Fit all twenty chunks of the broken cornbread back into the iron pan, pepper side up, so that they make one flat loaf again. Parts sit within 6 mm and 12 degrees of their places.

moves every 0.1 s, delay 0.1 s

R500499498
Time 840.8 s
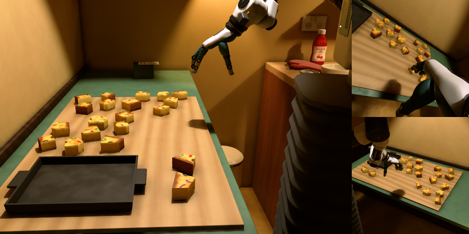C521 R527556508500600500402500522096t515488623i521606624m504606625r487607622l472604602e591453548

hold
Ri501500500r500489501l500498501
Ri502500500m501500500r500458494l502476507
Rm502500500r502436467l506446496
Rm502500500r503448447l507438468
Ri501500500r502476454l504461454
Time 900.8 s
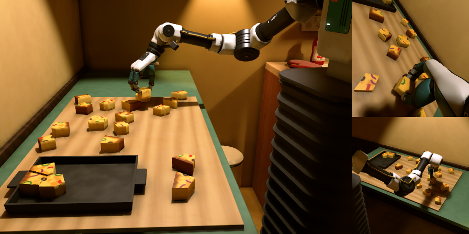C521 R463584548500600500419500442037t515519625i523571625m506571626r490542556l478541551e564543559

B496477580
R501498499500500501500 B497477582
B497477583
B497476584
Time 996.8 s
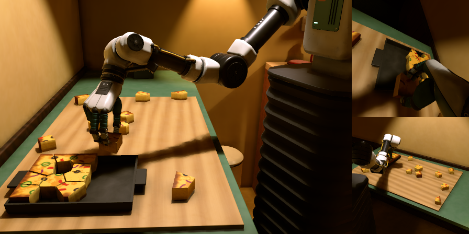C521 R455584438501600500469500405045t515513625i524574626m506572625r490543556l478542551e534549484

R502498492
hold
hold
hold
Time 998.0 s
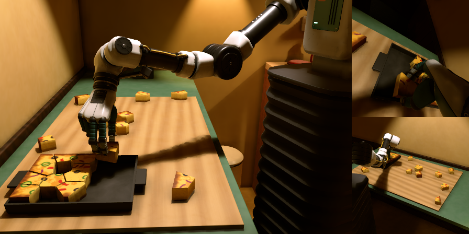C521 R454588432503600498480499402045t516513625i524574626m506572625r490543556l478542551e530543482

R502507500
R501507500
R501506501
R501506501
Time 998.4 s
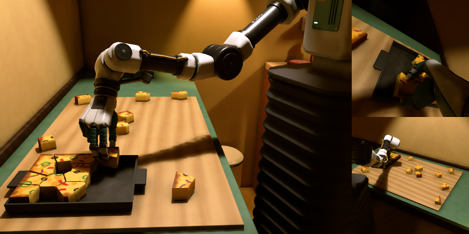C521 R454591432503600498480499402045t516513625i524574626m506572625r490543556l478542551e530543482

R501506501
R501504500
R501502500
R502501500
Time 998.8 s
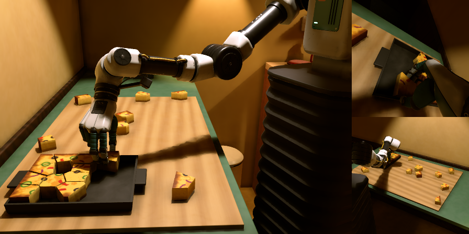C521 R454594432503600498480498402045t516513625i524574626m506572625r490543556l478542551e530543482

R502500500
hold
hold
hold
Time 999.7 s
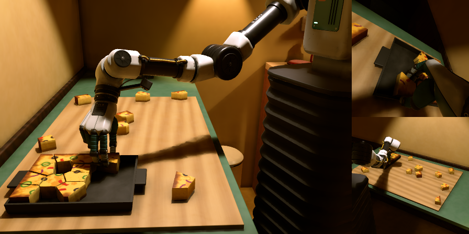C521 R454595432503600498480498402047t516512625i524575626m506573626r490543556l478542551e530543482

Rt499498500r500500504l500498504
R501498499t499502500i499503500m500505500r500499504l500499503
Ri499500499m500501499r500497504l501499505
R501492499500500501500r500497504l501499504
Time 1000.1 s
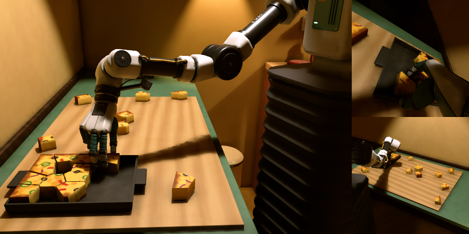C521 R454595433503600498480499402057t515510625i524582626m507582626r490542560l478540554e530543482

R502481499501500502500r500500503l501499504
R501474506502503502500r500501503
R499474518502508502500r500500502l500500502
R495481535501515501500r500500502
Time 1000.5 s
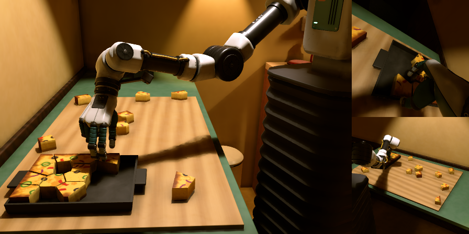C521 R454589433501600499478499402055t515512625i523582625m506582625r490541564l479539558e531545482

R492491550500522500500
R489497560500526500500r500500501
R489499563500528500500
R489498562500528500500
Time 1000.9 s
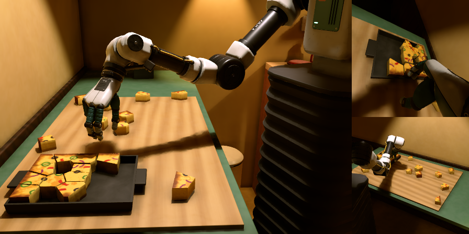C521 R450584453499600500451500413055t515512625i523582625m506582625r490541565l479539560e535554494

R489498561500528500500
R489498562500528500500
R490499561500527500500
R489498561501527500500
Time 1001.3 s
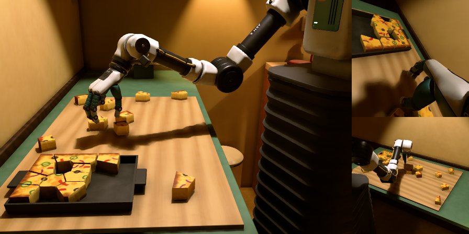C521 R444584483500600499417499445055t515512625i523582625m506582625r490540566l479539560e538560515

R489498562501527500500
R489498562500528500500
R490499562500528500500
R489498562500528500500
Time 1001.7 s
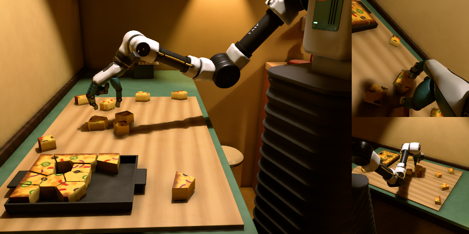C521 R439584507500600500403500477055t515512625i523582625m506582625r490540566l479539560e538559526

R489498562501528500500
R489497561501528500500
R490497560501527500500
R491498553501523501500
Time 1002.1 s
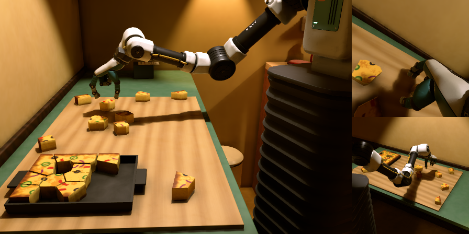C521 R433584537500600500403500523055t515512625i523582625m506582625r490540566l479539560e535553538

R494498538500517501500
R497498522500511500500
R500497508
hold
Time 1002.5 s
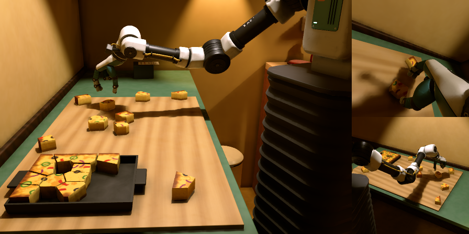C521 R430584551500600499410500544055t515512625i523582625m506582625r490540566l479539560e533550540

hold
hold
hold
R501503499t500501500i500499500
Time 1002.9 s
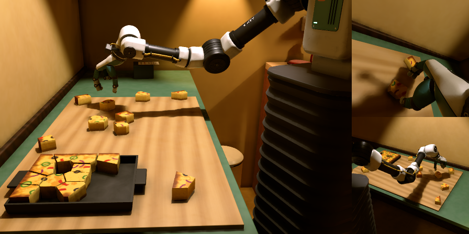C521 R431584551500600500410500544055t515512625i523582625m506582625r490540566l479539560e533550540

R501509498501500500500m500499500
R501518498
R501524499
R502522500
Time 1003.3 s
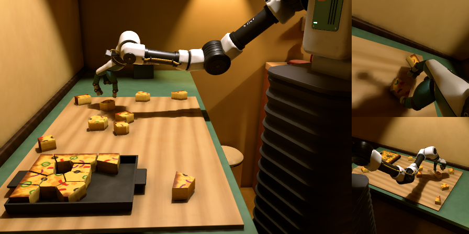C521 R430590551500600500410500544054t515512625i523581625m506581625r490540566l479539560e533551538

R502515499
R502506499
hold
R501498500
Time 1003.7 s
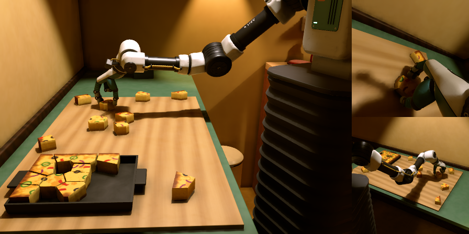C521 R430597551500600500410500544054t515512625i523581625m506581625r490540566l479539560e534552537

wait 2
Rt500505500i500495500m500495500
hold
Ri500495500m500495500
Rt500504499i500496500m500495500
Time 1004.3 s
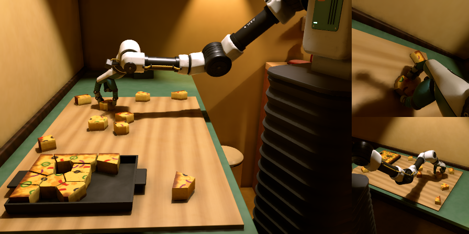C521 R430597551500600500410500544047t515516625i523577625m506577625r490540566l479539560e533552537

Rt500504499i500496500m500495500
Rt500504500i500496500m500495500
Rt500503500i500496500m500495500
Rt500498500i500496500m500501500
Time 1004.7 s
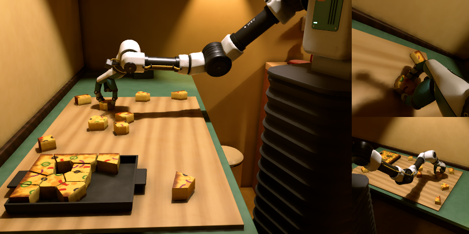C521 R430597551500600500410500544037t515520624i523572625m506572625r490540566l479539560e534552537

Ri500499500m500501500
Rt500505500m500498500l500500499
R502498499t500510499i500498499m500495499r500500497l500500497
Rt500510499l501500497
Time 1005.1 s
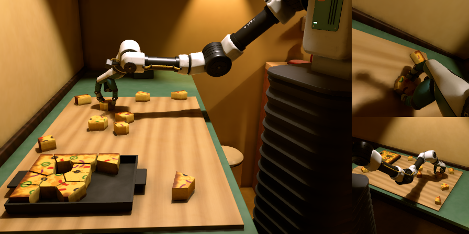C521 R430597551500600500410500544038t515518624i523571625m506572625r490540566l479539560e533552537

R502496499t500509498i500495499m500495498r500500497
R501488500r500500497l501501497
R501479499
R504470494t501509499r500500497
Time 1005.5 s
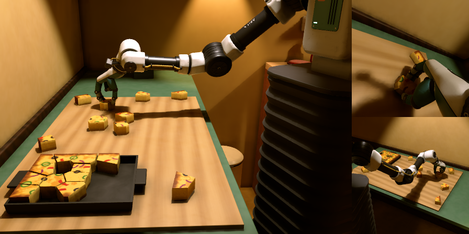C521 R430594551500600500410500544035t515520624i524570625m507571625r490540562l479540556e533551538

R508468486499499500500r500500497l500500498
R514478470499498500500
R519491457500498500500i499497500r500501497l500500498
R518498459
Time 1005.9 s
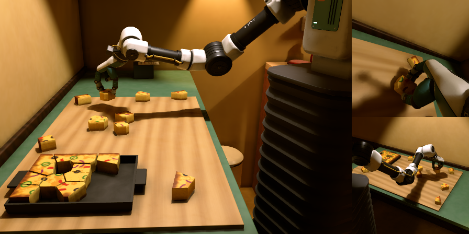C521 R434584542500600500410500543035t515520624i524570625m507570625r490540559l479540553e537555536

R513498471500499500500
R507498485i500496499r499501499l500501499
hold
hold
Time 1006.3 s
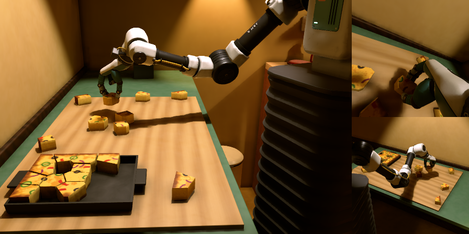C521 R439584532499600500409499542035t515521624i524570625m507571625r490542557l479541552e539558532

Rm499495499r500501499l500501499
hold
B500499506
B500497517
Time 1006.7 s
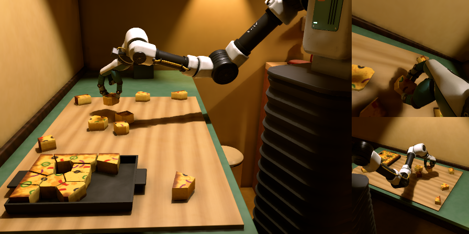C521 R439584532500600500409500542035t515521624i524570625m506570625r490542556l478542551e538558532

B500495530
B501493542
B501492552
B501491561
